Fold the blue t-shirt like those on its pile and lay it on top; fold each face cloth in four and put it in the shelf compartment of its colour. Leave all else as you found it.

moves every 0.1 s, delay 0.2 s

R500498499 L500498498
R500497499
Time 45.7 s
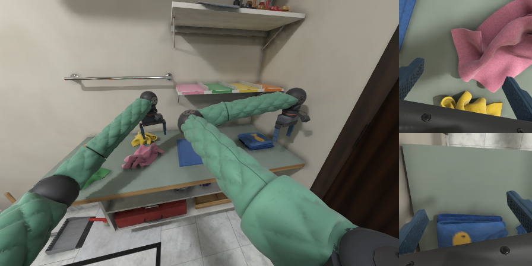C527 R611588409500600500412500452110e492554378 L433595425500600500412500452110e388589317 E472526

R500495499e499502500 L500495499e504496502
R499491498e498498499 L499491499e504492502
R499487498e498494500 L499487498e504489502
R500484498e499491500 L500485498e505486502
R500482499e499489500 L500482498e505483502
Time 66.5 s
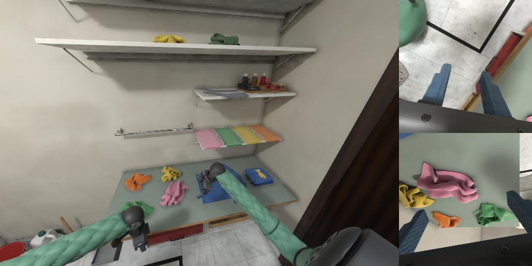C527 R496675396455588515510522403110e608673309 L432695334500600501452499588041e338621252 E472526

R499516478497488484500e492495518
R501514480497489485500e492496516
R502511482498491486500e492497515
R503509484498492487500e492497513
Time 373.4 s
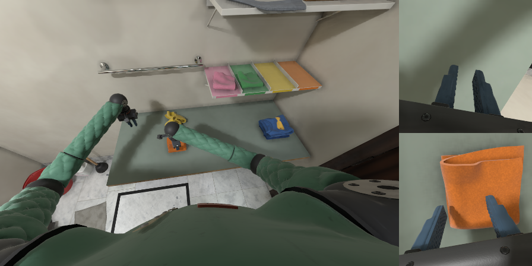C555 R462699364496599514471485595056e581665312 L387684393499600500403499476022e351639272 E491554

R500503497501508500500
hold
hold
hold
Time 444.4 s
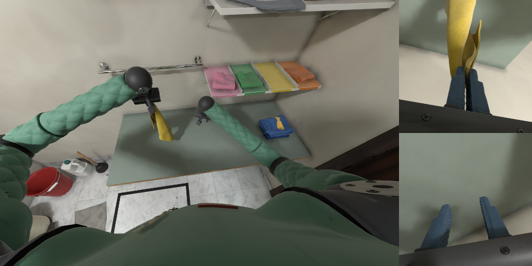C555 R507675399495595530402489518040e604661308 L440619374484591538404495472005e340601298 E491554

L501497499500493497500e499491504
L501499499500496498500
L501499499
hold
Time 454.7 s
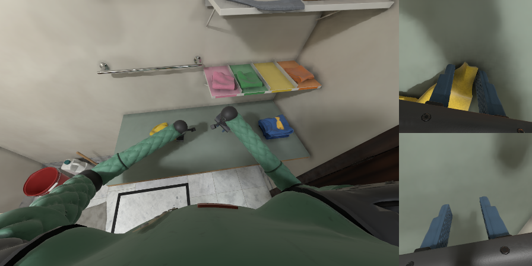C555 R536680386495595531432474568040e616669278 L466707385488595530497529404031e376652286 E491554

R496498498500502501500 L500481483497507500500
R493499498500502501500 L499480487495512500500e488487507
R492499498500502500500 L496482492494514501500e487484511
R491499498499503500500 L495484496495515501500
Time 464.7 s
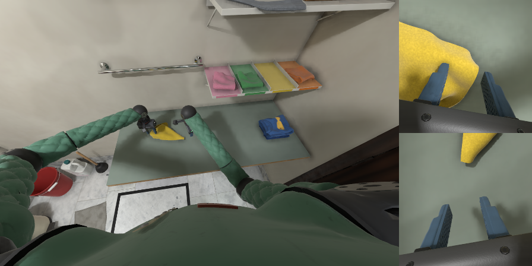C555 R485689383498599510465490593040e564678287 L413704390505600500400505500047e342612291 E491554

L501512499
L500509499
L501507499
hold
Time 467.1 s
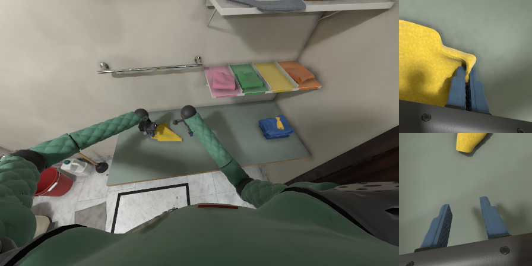C555 R485689383498599510465490593040e563678287 L413709391506600500400506501004e343614291 E491554

L494479496501508502500
L493475494501512502500
L490475491501515501500
L487478488501517500500
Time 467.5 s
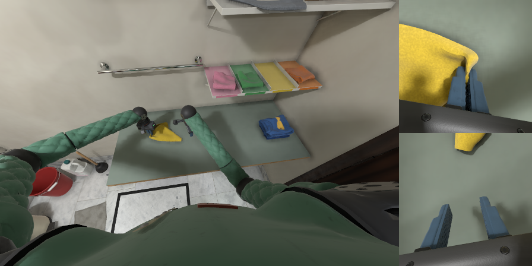C555 R485689383498599510465490593040e564678287 L411702389503600501401503511004e340610289 E491554

L485485487500518500500e488485493
L484490487500518500500
L485493487500518500500
L486496485500518500500
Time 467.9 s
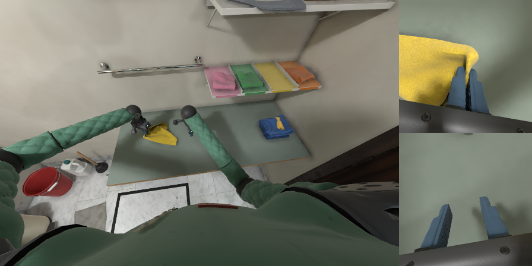C555 R485689383498599510465490593040e564678287 L405696384503600501407503536003e333603285 E491554

L488497486501517501500
L488498488501515501500
L491498490500512500500
L493498493500508500500
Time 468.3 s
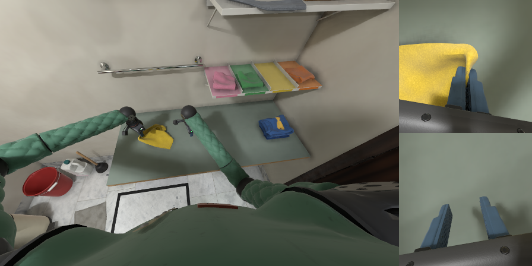C555 R485689383498599510465490593040e564678287 L399695379503600501418502557003e329600280 E491554

L497498496500504500500
hold
hold
hold
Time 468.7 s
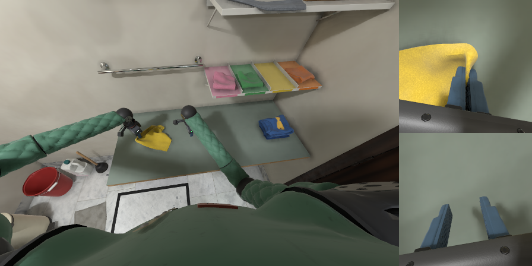C555 R485689383498599510465490593040e564678287 L397695377503600501422502563003e328599278 E491554

L502491502500498500500
L504483504500496499500
L505478505500494498500
L506479504500494498500
L506480504500494498500
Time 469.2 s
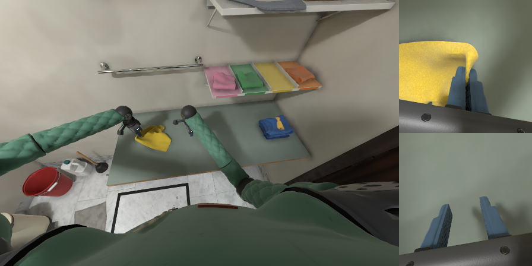C555 R485689383498599510465490593040e564678287 L398691378504600501420503560003e328598278 E491554

L505482504500494499500e501496506
L503488502500496499500e502497506
hold
hold
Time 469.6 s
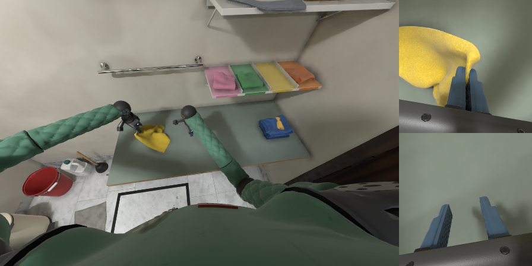C555 R485689383498599510465490593040e564678287 L399684381506600501415505553003e327596279 E491554

hold
L501498499
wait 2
R491499492500503501506
R480500485500507502500e480503493
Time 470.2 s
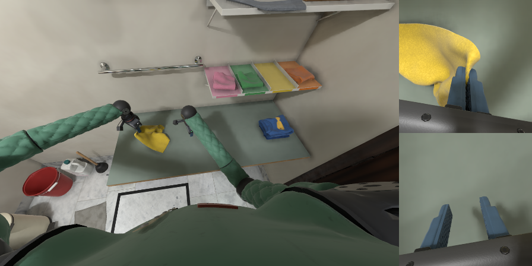C555 R485689383498599510465490593040e564678287 L400684380507600501415505552003e327596279 E491554

R469501478499511502500e470504488
R463503475499514502500e464503484 L501498499500499500500
R460505474499515503500e460502481
R460507476499515503500e460501480
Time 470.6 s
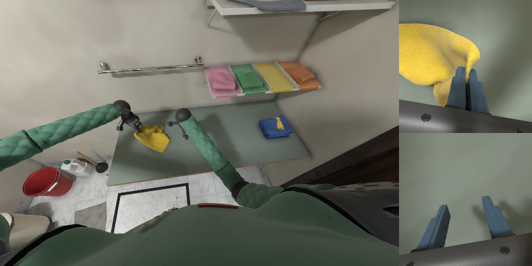C555 R476690376497600509476490597046e557680283 L399683380507600501415505552003e327596279 E491554

R460508478499514503500e460500482
R459507482499512502500e470497495
R460511483499508500500e481495508
R461514486499503498500e489493519
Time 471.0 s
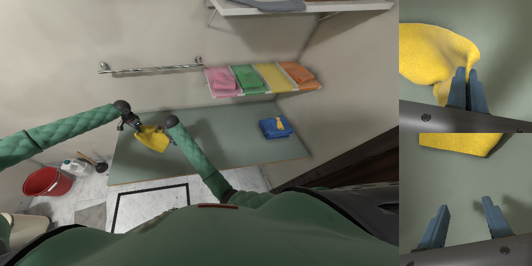C555 R459693367495600509497491600046e542681274 L400683381507600501414505552003e327596279 E491554

R464517488498500498500e491492522
R468517491498500498500e492491525
R476516493e496492523
R483512495e494494517
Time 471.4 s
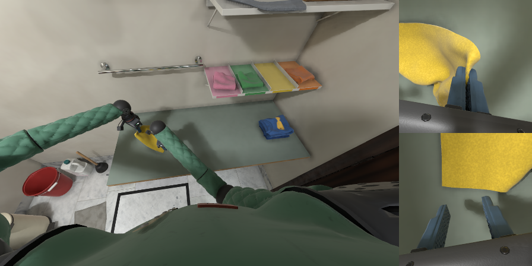C555 R443700362498600507502493600046e537679278 L400684381507600501414505552003e328596279 E491554

R492506497500500500500
hold
hold
hold
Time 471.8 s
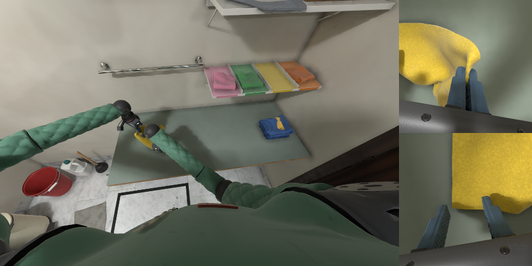C555 R437705360500600506502494600046e536677283 L400683381507600501414505552003e328596279 E491554

R501504500
R501510500
R502514499
R502513498
R502507498
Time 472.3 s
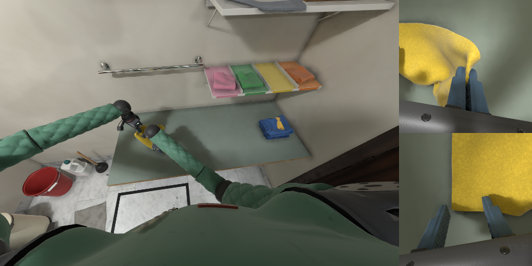C555 R436708360500600506502494600046e537677283 L400683381507600501414505552003e328596279 E491554

R501501499
R501500499
hold
R501500499499500500492
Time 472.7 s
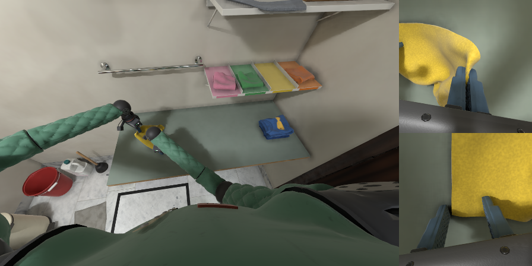C555 R437711360500600506502494600046e537678282 L400683381507600501414505552003e328596279 E491554

R501501499
hold
R501501499500500500492
hold
R501501498499500500492
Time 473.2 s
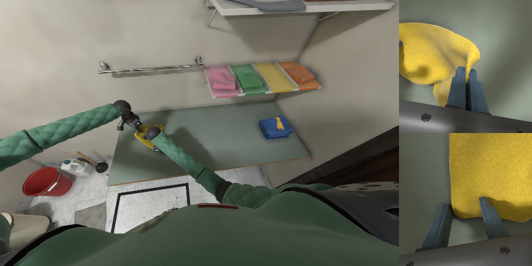C555 R437711360500600506502494600038e537677282 L400684381507600501414505552003e328596279 E491554

hold
R501502497499500500492
hold
R501502497499500500492
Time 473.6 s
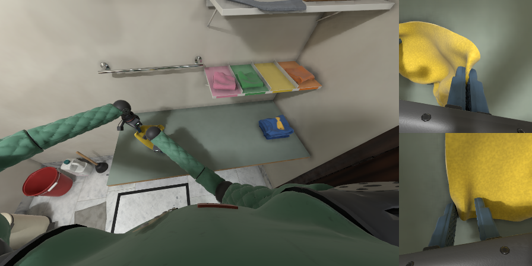C555 R437710361500600506502494600026e537677282 L400683381507600501414505552003e328596279 E491554

hold
R501502497499499500495
hold
R501502497499500500497
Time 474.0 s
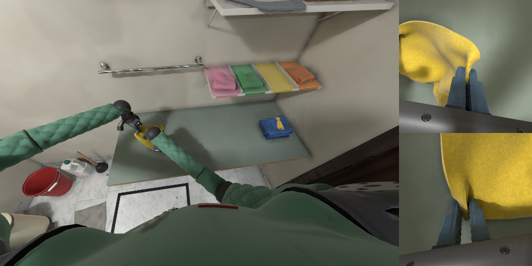C555 R437710361500600507502493600007e537677282 L400683381507600501414505552003e327596279 E491554

hold
hold
hold
R501502498499500500497
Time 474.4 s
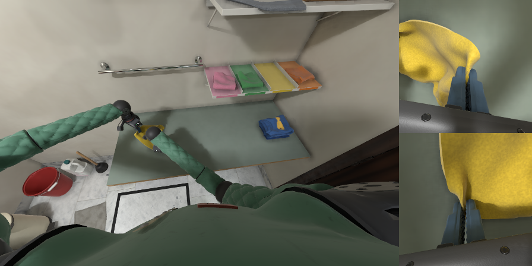C555 R437710361500600507502493600005e537677282 L400683381507600501414505552003e328596279 E491554

R502498498 L500497499500501500500
R503488499499500501500e498497507 L498494500500502500500
R506477502e500497510 L498491500501503501500
R510466505501499501500e501496513 L500489500502506501500
